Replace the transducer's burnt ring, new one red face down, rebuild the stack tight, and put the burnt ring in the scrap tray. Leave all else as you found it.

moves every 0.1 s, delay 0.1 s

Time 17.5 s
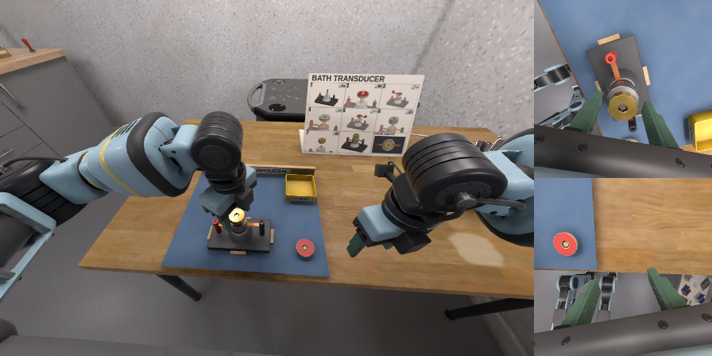C546 R554591288500600500598500521068e627540266 L484593307500600501555499583055e409556296

L500500500500540500500
L500500500500548500500
L500500500500550500500
L500500500500550500500
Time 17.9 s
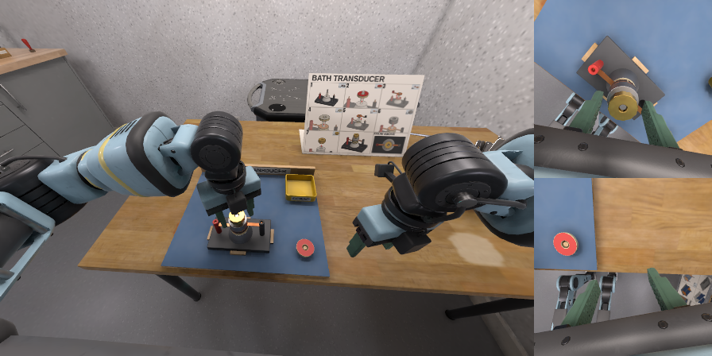C546 R554591288500600500598500521068e627540266 L484593307501600501592499538055e409555296

L500500500500550500500
L500500500500549500500
L500500499500549500500
L500500499500550500500
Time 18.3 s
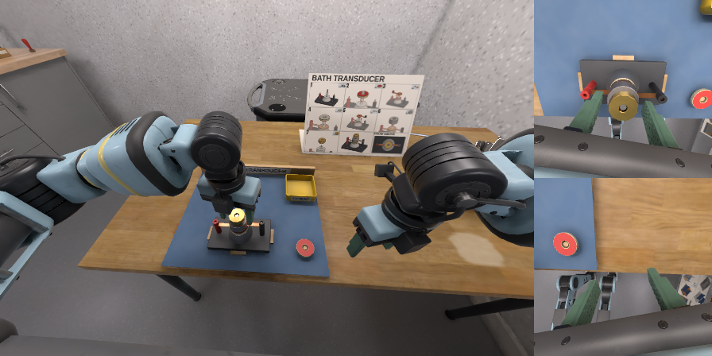C546 R554591288500600500598500521068e627540266 L484593307501600500594499466055e409555296

L501500500500550500500
L501500500500550500500
L500500500500550500500
L499500500500549500500
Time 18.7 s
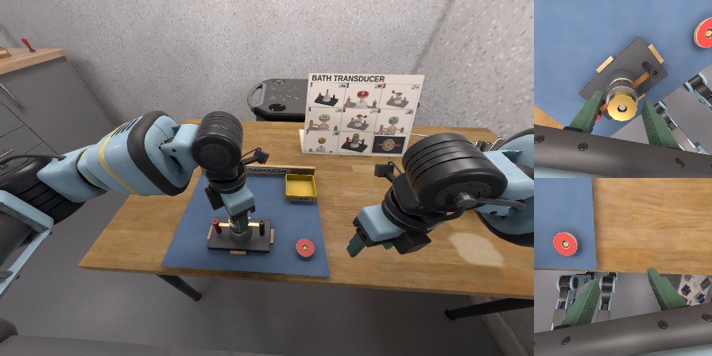C546 R547588287500600500598500520068e621538264 L478591306501600499544499410055e403552296

L500500500500549500500
L500500500500550500500
L500500501500550500500
L500500501500542500500
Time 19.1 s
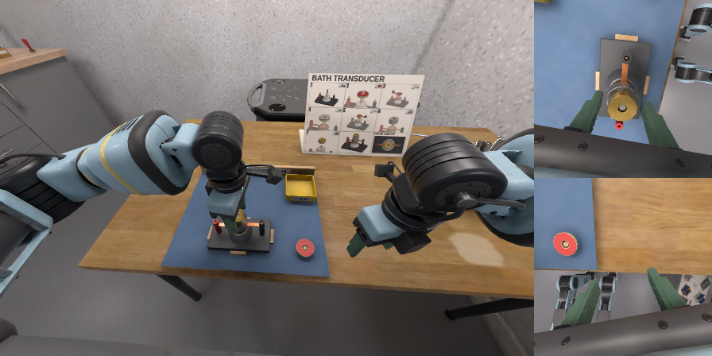C546 R554591288500600500598500521068e627540266 L484593307500600499472499404055e409554296

L500500500500522500500
L500500499500507500500
hold
hold
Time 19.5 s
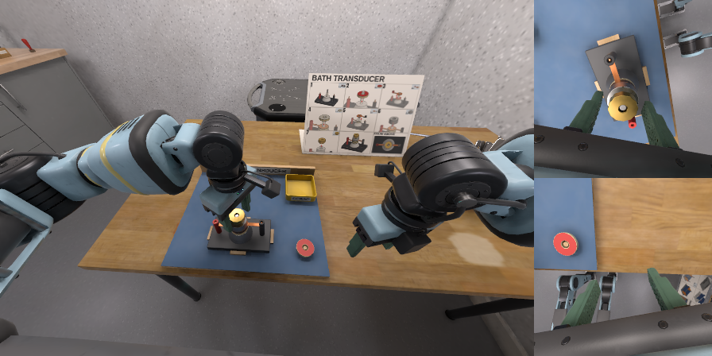C546 R554591288500600500598500521068e627540266 L484593307500600499445499417055e409554296

hold
L500500500500499500460
L500500500500499500460
L500500500500500500460
L500500500500500500460
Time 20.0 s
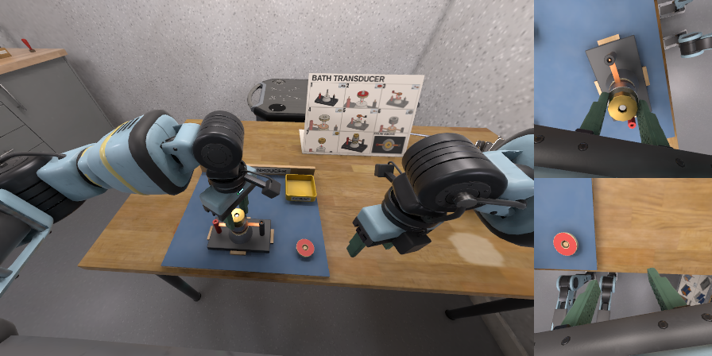C546 R554591288500600500598500521068e627540266 L484593307500600499446499416037e409554296

hold
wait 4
L499500500500493500500
L500500500500475500500
L500500500500460500500
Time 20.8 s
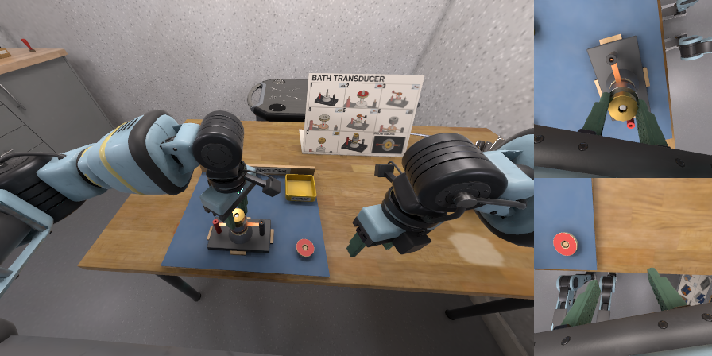C546 R548588287500600500598500520068e621538264 L478591306500600499452499412036e403552296

L500500500500455500500
L499500500500454500500
L500500500500454500500
L500500501500461500500
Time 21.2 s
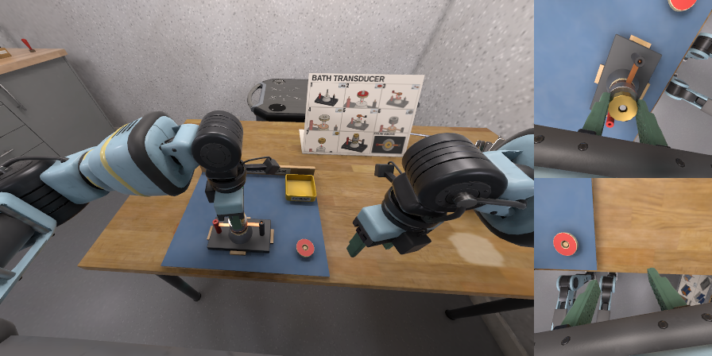C546 R547588287500600500598500520068e621538264 L478591306501600499518499402036e403554296

L500500500500479500500
hold
L500500500500499500500
hold
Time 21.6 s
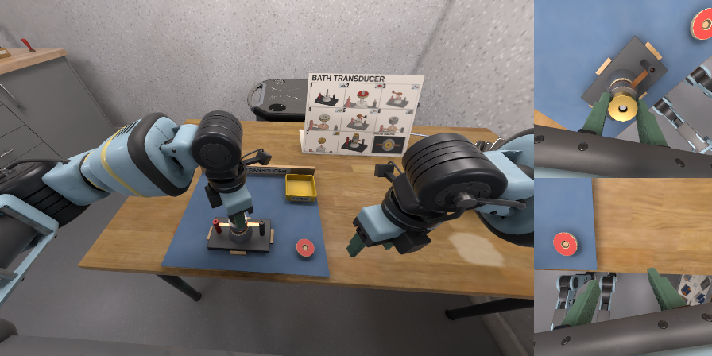C546 R547588287500600500598500520068e621538264 L478591306501600499544499410036e403555296

hold
L500499500e500494501
L500498500e498492501
hold
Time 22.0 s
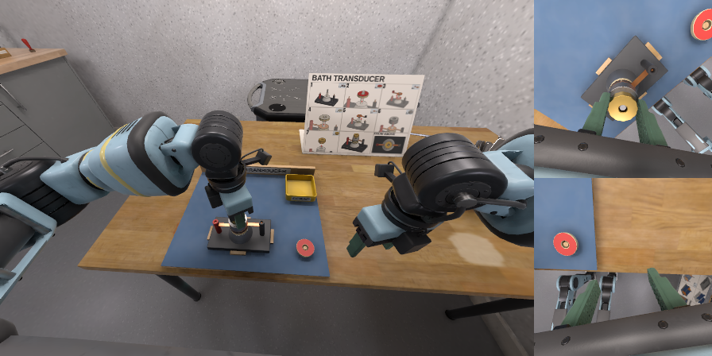C546 R547588287500600500598500520068e621538264 L478591306501600499544499410036e403554296

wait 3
L500499500
hold
hold
L500499500500500500519
hold
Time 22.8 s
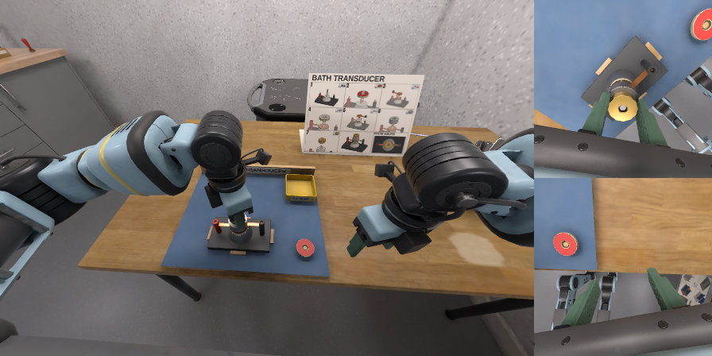C546 R547588287500600500598500520068e621538264 L478591306501600499544499410037e403553296

hold
hold
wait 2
L500500500500500500494
hold
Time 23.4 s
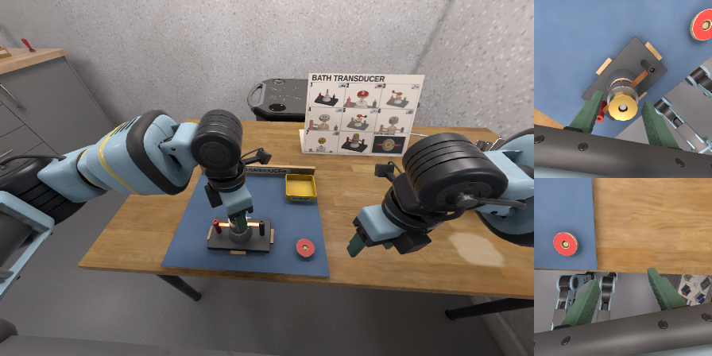C546 R547588287500600500598500520068e621538264 L478590306501600499544499410055e403553296

L500500500500500500494
hold
L500500500500500500494
hold
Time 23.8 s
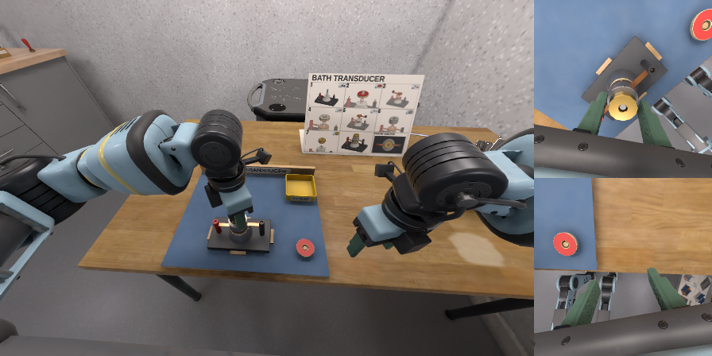C546 R547588287500600500598500520068e621538264 L478590306501600499544499410044e403553296

L500500500500500500494
hold
L500500500500500500494
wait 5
L500500500500495500500
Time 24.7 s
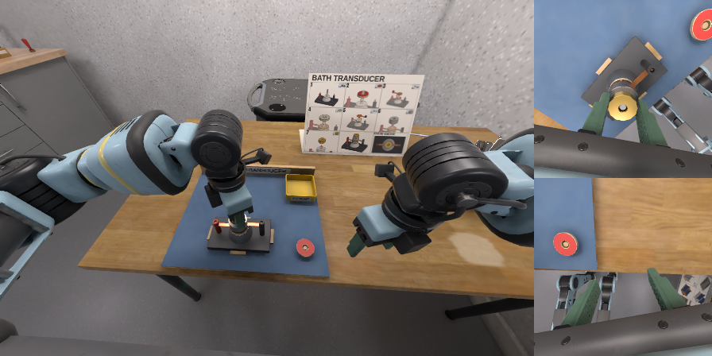C546 R547588287500600500598500520068e621538264 L478590306501600499544499410037e403553296

L500500500500487500500
L500500500500482500500
L500500500500480500500
L500500500500479500500
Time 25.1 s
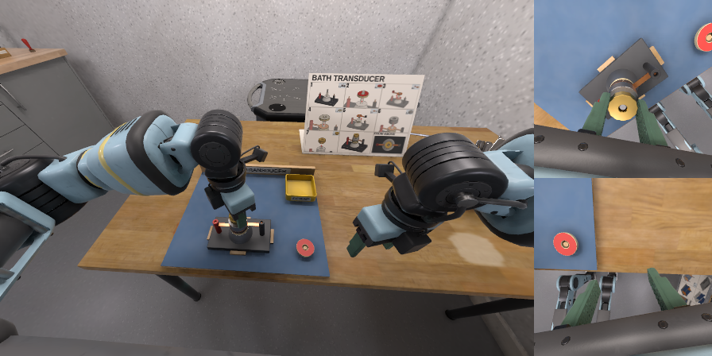C546 R547588287500600500598500520068e621538264 L478590306501600499558499419037e403553296

L500500500499479500500
L500500499499480500500
L500500499499480500500
L500500499499480500500
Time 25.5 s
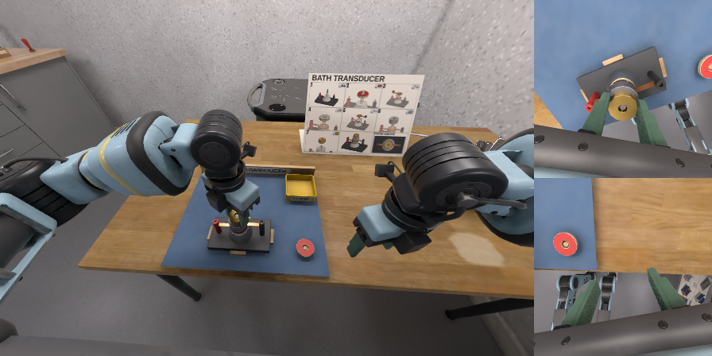C546 R547588287500600500598500520068e621538264 L478590306501600500580499441037e403554296

L500500500499480500500
L500500500499479500500
L500500500500479500500
L500500500500480500500
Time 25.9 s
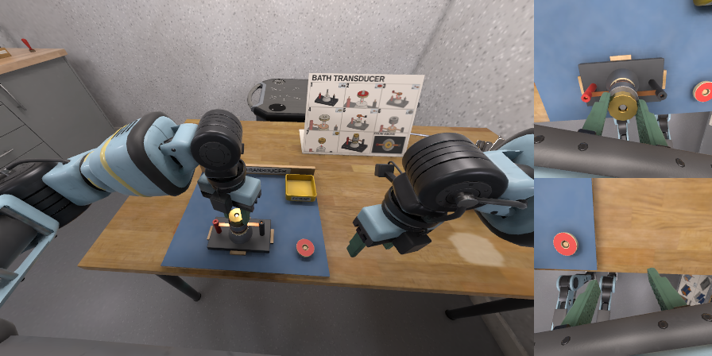C546 R547588287500600500598500520068e621538264 L478590306501600499595499468037e404555296

L500500500500481500500
L500500500500488500500
hold
hold
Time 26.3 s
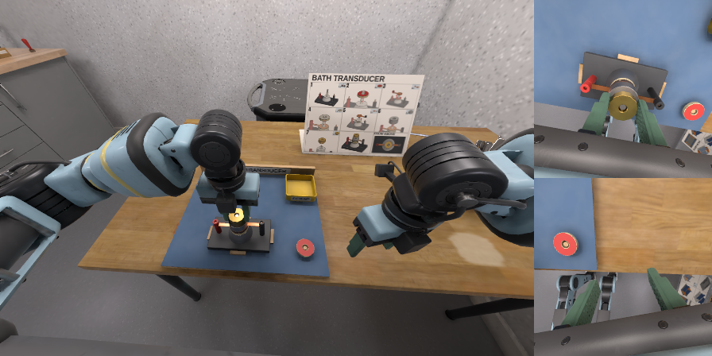C546 R547588287500600500598500520068e621538264 L478590306501600500600499493037e404556296

L500500500500497500500
L500500500499479500500
L500500500499460500500
L500500500499451500500
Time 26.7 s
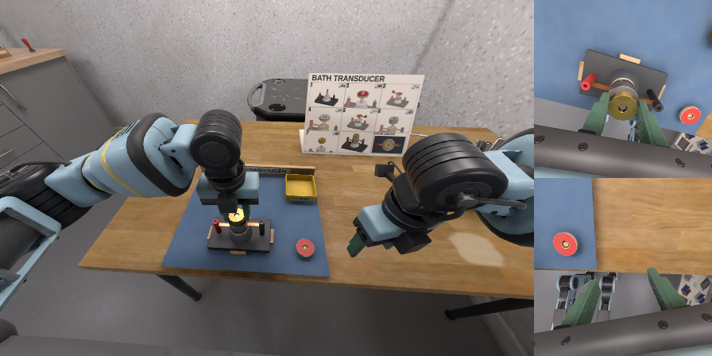C546 R547588287500600500598500520068e621538264 L478590306501600500600499507037e404556296

L500500500499450501500
L500500500499450501500
L500500499500449501500
L500500499500462501500
